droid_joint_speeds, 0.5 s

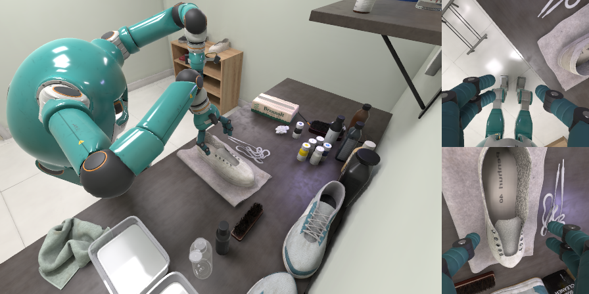R joints 96 79 -46 121 81 -89 23, 527 -219 121, 34 6 -94, 69 66 30, 85, tips 0 -54 145, 12 48 146, -12 47 147. L joints 137 45 -75 96 -69 96 -6, 460 -2 199, -1 0 -100, 2 -100 0, 50, tips 0 34 146, 12 -33 147, -12 -33 147. Torso joints 324. Camera 493 -758 598, 6 73 -68, 100 -6 2

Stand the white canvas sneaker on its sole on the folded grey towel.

[0.35, 0.13, 0.22, 0.09, 0.46, -0.34, 0.11, 0.31, 0.000, 0.005, 0.000, 0.000, 0.000, 0.000, 0.000, 0.000, 0.000, -0.01, 0.00, 0.00, 0.00, 0.00, -0.01, 0.00, 0.60, 0.000, 0.000, 0.000, 0.000, 0.000, 0.000, 0.000, 0.000, 0.000, 0.003]
